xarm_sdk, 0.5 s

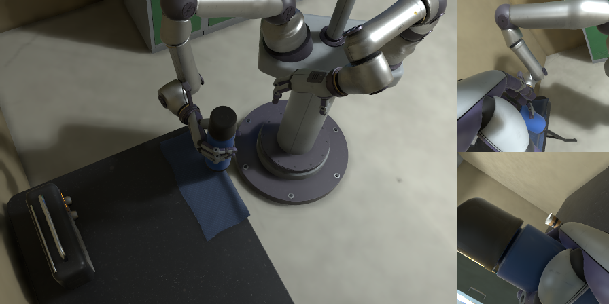R 468 -303 914, 17 98 11, 98 -18 0, 35, tips 17 24 134, 25 80 137, 5 70 137, -14 76 133. L 419 -147 1080, 0 0 -100, 38 92 0, 100, tips 17 7 137, 28 -109 138, 6 -110 138, -17 -110 134. Camera 1124 -341 2137, -45 2 -89, -9 99 7
right.set_servo_cartesian([467.9, -302.7, 913.9, 2.4, -83.9, -102.5])
right.set_gripper_position(281)
right.move_thumb(16.8, 23.6, 134.4)
right.move_index(25.1, 80.1, 136.6)
right.move_middle(5.5, 70.0, 136.5)
right.move_ring(-14.0, 76.0, 133.1)
left.set_servo_cartesian([419.2, -147.1, 1080.3, 179.9, -0.1, 157.6])
left.set_gripper_position(804)
left.move_thumb(17.0, 6.6, 136.8)
left.move_index(27.9, -109.4, 137.8)
left.move_middle(5.5, -110.1, 137.5)
left.move_ring(-17.1, -110.1, 133.8)

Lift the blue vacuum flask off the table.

right.set_servo_cartesian([433.6, -193.0, 912.1, 2.5, -84.1, -82.4])
right.set_gripper_position(162)
right.move_thumb(17.8, 52.5, 127.6)
right.move_index(23.6, 62.5, 133.2)
right.move_middle(5.5, 59.1, 132.0)
right.move_ring(-13.2, 70.1, 131.7)
left.set_servo_cartesian([419.2, -146.9, 1080.3, 179.9, 0.0, 157.6])
left.set_gripper_position(805)
left.move_index(28.1, -109.4, 137.7)
left.move_ring(-17.2, -109.7, 133.4)
